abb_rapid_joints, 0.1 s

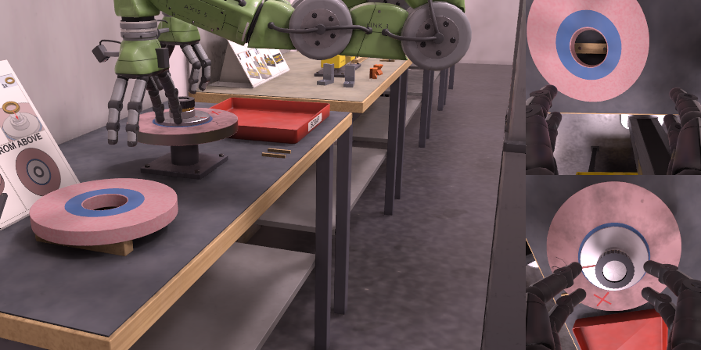R joints -21 44 17 57 103 165 132, 616 0 192, 1 -1 -100, 99 -13 1, 72, tips 18 -44 147, 18 44 147, -18 44 147, -18 -44 147. L joints 15 -9 91 30 120 148 -165, 511 311 181, 0 0 -100, 0 -100 0, 126, tips 18 74 147, 18 -74 147, -18 -74 147, -18 74 147. Torso joints 764. Base. Camera -55 1180 439, 36 -88 -33, -93 -37 -2
T_ROB_R: MoveAbsJ [-20.6,44.4,16.9,57.2,103.4,165.5,132.2], vmax, fine, tool0;
T_ROB_R: g_MoveTo 71.7;
T_ROB_R: Set_thumb [18.4,-44.1,146.9];
T_ROB_R: Set_index [18.4,43.6,146.6];
T_ROB_R: Set_middle [-18.4,43.6,146.6];
T_ROB_R: Set_ring [-18.4,-43.6,146.6];
T_ROB_L: MoveAbsJ [14.9,-8.7,91.3,30.3,120.1,147.9,-164.9], vmax, fine, tool0;
T_ROB_L: g_MoveTo 126.1;
T_ROB_L: Set_thumb [18.4,74.0,146.6];
T_ROB_L: Set_index [18.4,-74.1,146.5];
T_ROB_L: Set_middle [-18.4,-74.1,146.5];
T_ROB_L: Set_ring [-18.4,74.1,146.5];
Set_torso [764.2];
Set_base [0.0,0.0,0.0];

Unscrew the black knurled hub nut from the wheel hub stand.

T_ROB_R: MoveAbsJ [-20.3,44.4,15.8,58.6,104.0,165.5,134.2], vmax, fine, tool0;
T_ROB_R: Set_index [18.4,43.2,146.8];
T_ROB_R: Set_middle [-18.4,43.2,146.8];
T_ROB_R: Set_ring [-18.4,-43.2,146.8];
Set_base [0.1,0.1,0.0];
